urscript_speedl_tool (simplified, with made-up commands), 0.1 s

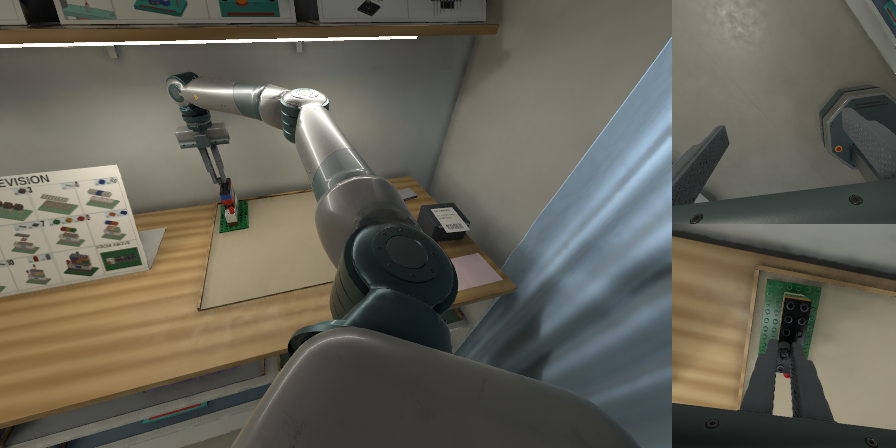R -377 415 692, 0 100 0, 96 0 29, 14. L -567 154 -418, 0 100 0, 30 0 95, 128. Base. Head -72 41. Camera 579, 0 66 75, 100 0 0

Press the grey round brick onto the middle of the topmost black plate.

right: speedl(in_tool([0.003, 0.000, 0.016, 0.00, 0.00, 0.00]), a=5)
right: rq_move(255)
left: speedl(in_tool([0.000, 0.000, 0.000, 0.00, 0.00, 0.00]), a=5)
left: rq_move(0)
set_base([0.000, 0.000, 0.00])
set_head([0.00, 0.00])
